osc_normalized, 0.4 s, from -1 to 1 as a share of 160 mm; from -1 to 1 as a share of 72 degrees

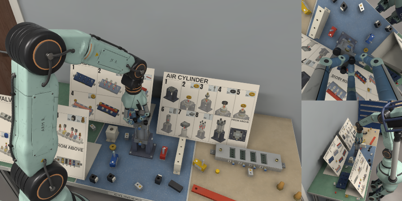R 342 -174 219, -1 0 -100, -8 100 0, 18, tips 0 -16 146, 15 9 147, -15 7 147. Base. Camera -355 -417 979, 72 18 -67, 25 -97 0

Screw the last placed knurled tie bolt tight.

[0.001, -0.002, 0.000, 0.000, 0.001, 0.495, 1.00, 0.000, 0.020, 0.001, -0.025, -0.018, 0.000, 0.036, -0.012, 0.000, 0.000, 0.000, 0.000]
